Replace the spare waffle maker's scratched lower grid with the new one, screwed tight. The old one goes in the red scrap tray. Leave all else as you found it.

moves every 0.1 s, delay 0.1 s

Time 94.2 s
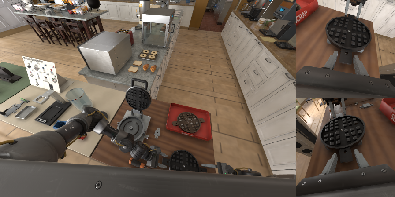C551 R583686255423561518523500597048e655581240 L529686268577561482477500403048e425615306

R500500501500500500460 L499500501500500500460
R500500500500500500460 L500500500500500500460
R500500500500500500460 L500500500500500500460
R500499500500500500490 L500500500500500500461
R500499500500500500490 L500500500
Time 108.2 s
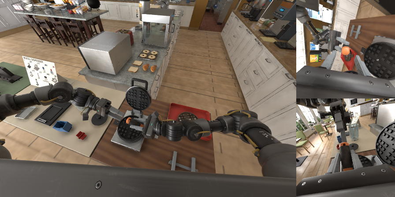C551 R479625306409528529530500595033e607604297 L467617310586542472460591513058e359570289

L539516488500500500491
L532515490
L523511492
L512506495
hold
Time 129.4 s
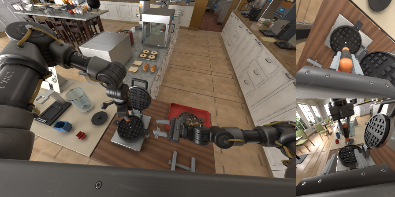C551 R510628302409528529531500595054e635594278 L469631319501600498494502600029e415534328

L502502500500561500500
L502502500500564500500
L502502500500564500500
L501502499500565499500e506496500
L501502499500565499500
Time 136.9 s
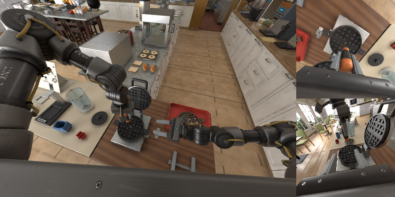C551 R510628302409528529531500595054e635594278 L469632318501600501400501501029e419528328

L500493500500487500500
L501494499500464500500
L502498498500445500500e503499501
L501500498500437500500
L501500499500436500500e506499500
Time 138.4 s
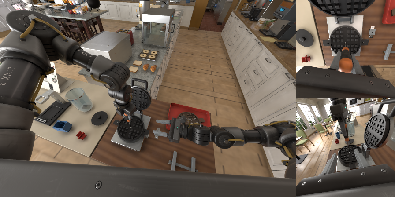C551 R510628302409528529531500595054e635594278 L470630318498600500584502446029e421528328

L500500501500436500500e496502500
L499499502501436500500
L498500502500435500500
L498499501500436500500
L497500500500435500500e492505500
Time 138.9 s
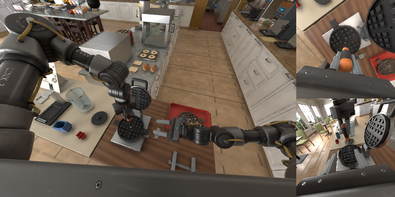C551 R510628302409528529531500595054e635594278 L470630319499600498581501559029e419530328

L498500500500436500500
L498500499500436500500e496501499
L499502499500449500500
L499506499500472500500
L500508500500504500500
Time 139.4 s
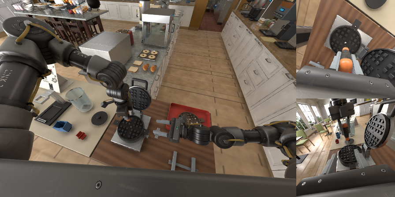C551 R510628302409528529531500595054e635594278 L469630319501600499496501600029e416531328

L501505501500535500500
L502502501500555500500
L502502500500563500500e507497501
L502502500500566500500
L502502499500566500500
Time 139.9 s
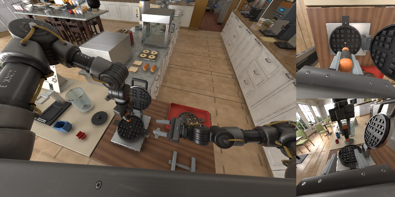C551 R510628302409528529531500595054e635594278 L470632319499600498560502580029e418532329

L502502499500565500500e507496501
L501502499500565499500
L501502499500566499500e505495500
L501502498500566499500
L501502498500565499500
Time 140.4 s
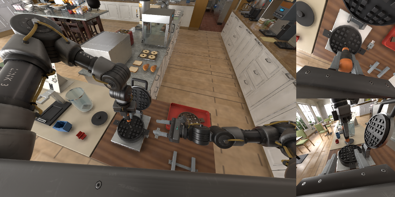C551 R510628302409528529531500595054e635594279 L470632318498600499599502483029e421530329

L500502498500566499500e503498499
L500502498500566499500
L499502498500565499500
L499502499500566499500
L499502499499565499500e497499499
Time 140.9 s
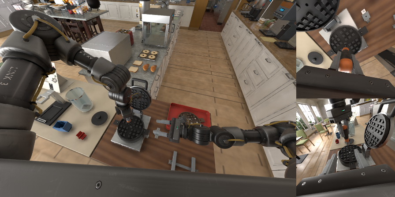C551 R510628302409528529531500595054e635594279 L470632317498600502530502405029e422528329

L499502500499565500500
L498502500500566500500
L498502500500566500500e494500500
L498502500500566499500
L498502501499566500500
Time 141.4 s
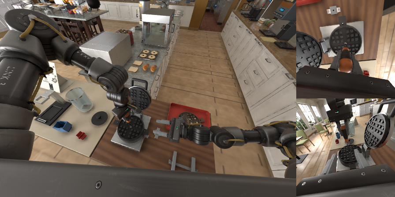C551 R510628302409528529531500595054e635594278 L469632317500600502438502422029e421528328

L499502501499565500500e497499499
L499500501500552500500
L500495500500529500500
L500493500500497500500
L501494499500465500500
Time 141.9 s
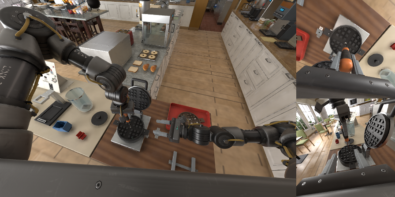C551 R510628302409528529531500595054e635594278 L469631317502600501400502500029e419527327

L501498498500444500500e504498500
L502499498500437500500
L502500499500436500500
L502500500500436500500e504501501
L502500500500436500500
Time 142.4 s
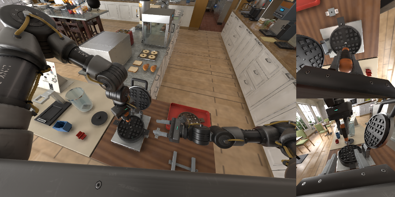C551 R510628302409528529531500595054e635594278 L469630317500600502441501420029e420526327

L502499500501435500500
L502500500501435500500e502501502
L501500501500435500500
L501500502500436500500
L501500502500436500500e501500500
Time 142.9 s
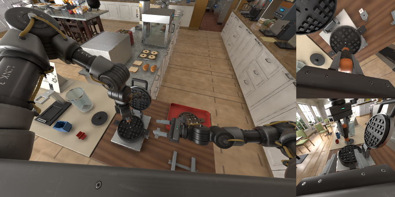C551 R510628302409528529531500595054e635594278 L470630317498600501544501410029e422527328

L500500502500436500500
L500499502500436500500
L500499501500436500500
L499500501500435500500e496503500
L499500501500435500500
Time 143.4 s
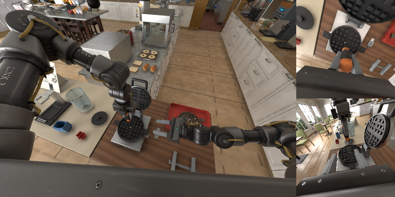C551 R510628302409528529531500595054e635594278 L470630318498600499600502497029e421528328

L498499502500435500500
L498499501500436500500
L498500500500436500500e495503499
L498500499500436501500
L498500500500435500500
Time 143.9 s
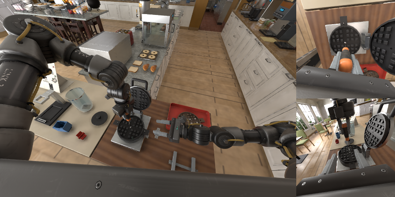C551 R510628302409528529531500595054e635594278 L470630319500600498548501588029e418530328

L498500500500449500500
L499500499500472500500
L500499499500491500500
hold
hold
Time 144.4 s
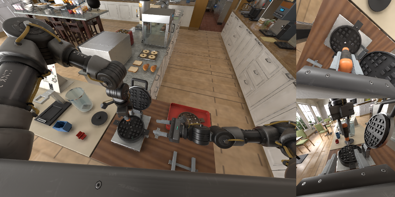C551 R510628302409528529531500595054e635594278 L469630319501600499492501600029e416532328

L500505500
L500509500500504500500
L500508500500523500500e506502501
L501503501500543500500e506496501
L502502501500556500500
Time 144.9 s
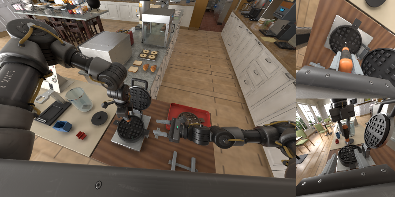C551 R510628302409528529531500595054e635594278 L469632319501600498511502599029e417533328

L502502500500560500500
L502502500500560500500
L501502500500560499500e505496500
L501502499500560499500
L501502499501560499500
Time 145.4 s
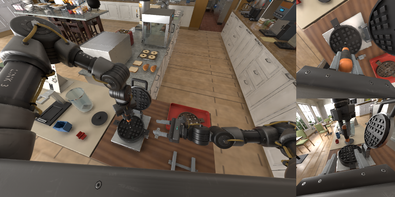C551 R510629302409528529531500595054e635594278 L470632319499600498589502545029e420531329

L501502498501560500500
L501502499500561500500e506496500
L501502499500561499500
L500502499500561499500
L500502499500560499500e500499500
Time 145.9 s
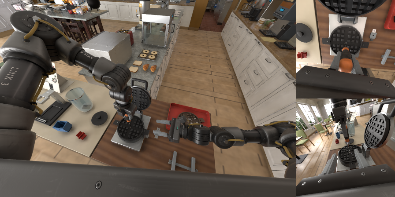C551 R510628302409528529531500595054e635594278 L470632318497600500585502448029e422529329

L500502499500560499500
L499502499500560499500
L499502499500561499500e498498499
L499502499500562499500
L499502499500558500500
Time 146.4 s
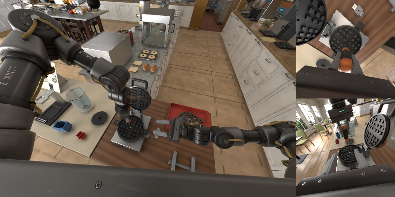C551 R510628302409528529531500595054e635594278 L470632317499600502502502400029e422528328

L499502499500539500500
L499502500499519500500
hold
L500502500500504500500
L500502499
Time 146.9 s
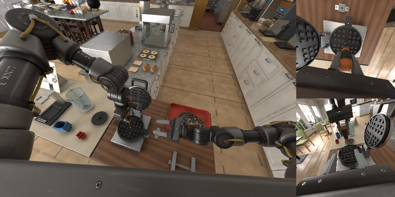C551 R510628302409528529531500595054e635594278 L470632317500600502461502408029e421527328

hold
hold
L500495500500497500500
L500488499499492500500
L501478499498490498500
